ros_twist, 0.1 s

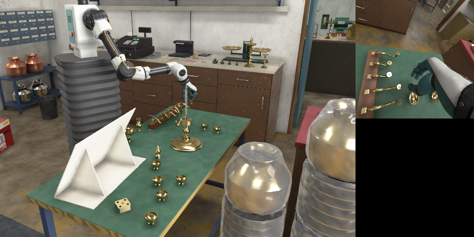R 463 -422 141, -12 14 -98, 99 -2 -12, 20, tips 16 29 125, 21 63 125, 4 63 125, -9 38 59, -21 38 54. Base. Camera -570 -1945 740, 50 79 -37, 84 -54 -1

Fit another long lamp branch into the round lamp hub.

twist: {linear: {x: -0.023, y: 0.034, z: -0.011}, angular: {x: -0.02, y: -0.03, z: 0.17}}
gripper: {position: 0.020}
thumb: {thumb_x: 0.000, thumb_y: 0.000, thumb_z: 0.000}
index: {index_x: 0.000, index_y: 0.000, index_z: 0.000}
middle: {middle_x: 0.000, middle_y: 0.000, middle_z: 0.000}
ring: {ring_x: 0.000, ring_y: 0.000, ring_z: 0.000}
little: {little_x: 0.000, little_y: 0.000, little_z: 0.000}
cmd_vel: {linear: {x: 0.000, y: 0.000}, angular: {z: 0.00}}
